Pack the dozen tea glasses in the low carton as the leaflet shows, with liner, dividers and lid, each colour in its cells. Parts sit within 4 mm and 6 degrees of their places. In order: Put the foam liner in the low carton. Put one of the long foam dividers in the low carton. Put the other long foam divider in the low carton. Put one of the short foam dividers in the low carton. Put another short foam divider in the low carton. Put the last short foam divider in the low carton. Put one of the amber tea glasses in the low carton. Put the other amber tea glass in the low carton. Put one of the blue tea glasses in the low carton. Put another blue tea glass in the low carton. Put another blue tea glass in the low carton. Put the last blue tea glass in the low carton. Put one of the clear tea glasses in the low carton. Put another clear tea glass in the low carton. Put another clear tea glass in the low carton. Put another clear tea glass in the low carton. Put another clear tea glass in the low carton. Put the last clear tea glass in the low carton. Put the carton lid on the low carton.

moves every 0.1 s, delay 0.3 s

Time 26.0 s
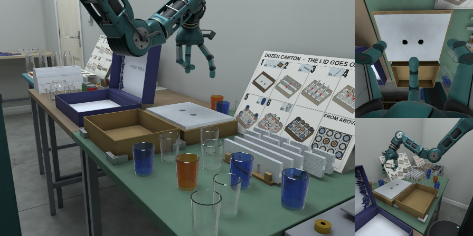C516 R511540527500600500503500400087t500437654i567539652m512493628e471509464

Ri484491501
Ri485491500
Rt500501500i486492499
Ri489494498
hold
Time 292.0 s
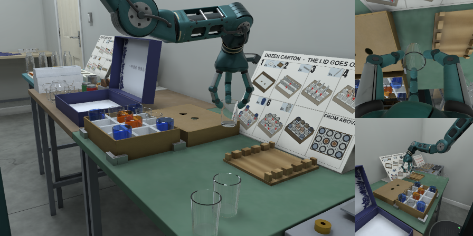C516 R538552485500600500497500400048t500468652i528516652m472516651e476497440

R456499497500495501500i491493497m507495498
R455500497500495501500i491493497m507495498
R456500496500495500500i491493497m507495498
R457501496500495501500i491493496m507495497
R458501496500495501500i491493496m507495497
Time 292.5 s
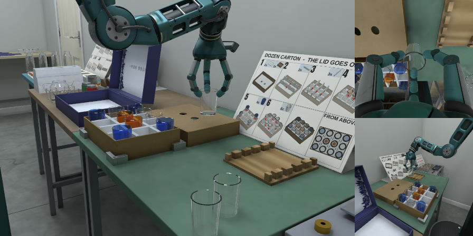C516 R519547483500600500505500400048t500468652i528516652m472516652e460505436

R457500497500494501500i491493497m507495497
R455500497500495501500i491493497m507495498
R454500497499495500500i492493497m507495498
R455500496499495500500i491493497m507495498
R456500496500495501500i491493497m507494498
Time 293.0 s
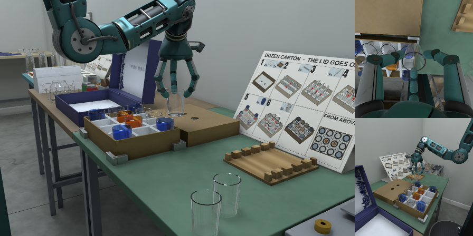C516 R495547481500600500515500401048t500468652i528516652m472516651e443509428

R456500496501495501500i491493497m507494498
R456499496500495501500i492493497m507494497
R457498497500495501500i492493497m507494497
R466499498500496500500i492493497m507494497
R476500499500497500500i492493497m507494498
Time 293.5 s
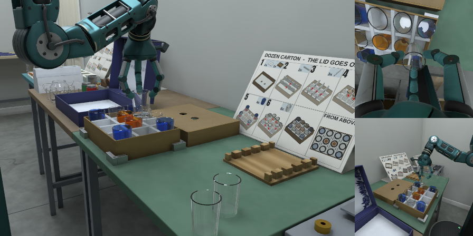C516 R470547479500600500524500403048t500468652i528516652m472516652e429510417

R484502499i492493497m507494498
R488504499500499501500i492492497m507494497
R492507500500499501500i492492497m507494497
R495510500i492492497m507494497
R498513500i492492497m507494497
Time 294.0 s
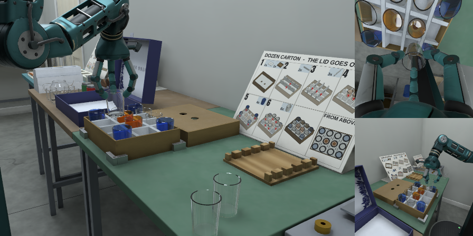C516 R456547479501600499529499404048t500468652i528516652m472516652e425509409

R500516500i492492497m507494497
R501518500i492492497m507494497
R501519500i492492497m507494498
R501517500i492492497m507494498
R500515500i492492497m507494498
